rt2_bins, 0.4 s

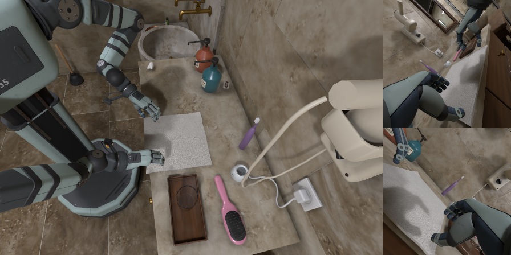R 466 101 49, 26 34 -90, 64 64 42, 47, tips 12 10 105, 18 69 105, 4 69 106, -10 70 102. L 327 244 45, 40 -3 -91, -91 -5 -40, 56, tips 13 -5 104, 17 -74 105, 3 -74 105, -10 -75 102. Camera 698 -87 737, -24 48 -84, 84 54 7

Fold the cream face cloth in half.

0 112 113 108 135 124 129 101 128 127 128 128 128 128 128 128 128 128 128 128 108 111 107 128 117 123 53 128 130 128 128 126 128 128 126 128 128 127 128
